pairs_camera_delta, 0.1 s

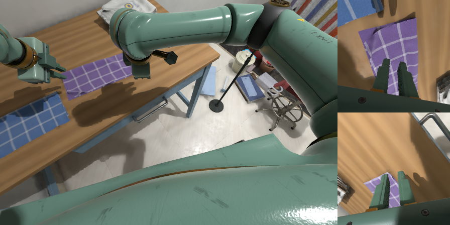R -88 -153 478, -10 1 100, 7 100 0, 16. L -370 -136 470, -3 3 100, -7 -100 3, 16. Base. Head -15 66. Camera 1265, 0 -41 -91

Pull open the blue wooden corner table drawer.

R: position x=+0 y=+0 z=-1 rotation rx=+0.1 ry=+0.1 rz=+0.0 | L: position x=+0 y=+1 z=+0 rotation rx=+0.1 ry=+0.1 rz=+0.0 | base forward=+0 left=-1 turn_left=-0.8
